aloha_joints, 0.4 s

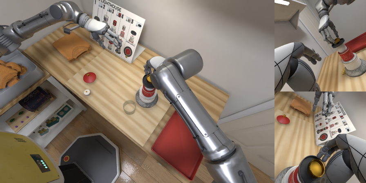R joints 69 61 -57 116 87 -61 5, 623 -127 1047, 0 -2 -100, 45 89 -1, 56, tips 13 14 134, 25 87 135, 7 86 135, -11 43 71. L joints 45 58 -30 108 107 -51 -32, 647 156 1047, 14 -45 -88, -26 84 -47, 99, tips 9 7 133, 26 -109 135, 7 -109 135, -11 -43 71. Torso joints 721. Base. Camera 324 -247 1537, 36 24 -90, 60 -80 3
[0.791, 1.016, -0.520, 1.881, 1.861, -0.898, -0.552, 0.96, 0.009, 0.007, 0.133, 0.026, -0.109, 0.135, 0.007, -0.109, 0.135, -0.011, -0.043, 0.071, 1.207, 1.062, -0.988, 2.018, 1.518, -1.065, 0.092, 0.54, 0.013, 0.014, 0.134, 0.025, 0.087, 0.135, 0.007, 0.086, 0.135, -0.011, 0.043, 0.071, 0.721, 0.000, 0.000, 0.000]

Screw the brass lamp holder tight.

[0.790, 1.017, -0.519, 1.881, 1.862, -0.899, -0.552, 0.96, 0.009, 0.007, 0.133, 0.026, -0.108, 0.135, 0.007, -0.109, 0.135, -0.011, -0.044, 0.071, 1.264, 0.888, -0.892, 1.641, 2.023, -1.441, -0.915, 0.54, 0.012, 0.015, 0.134, 0.025, 0.087, 0.135, 0.007, 0.087, 0.135, -0.011, 0.043, 0.071, 0.721, 0.000, 0.000, 0.000]
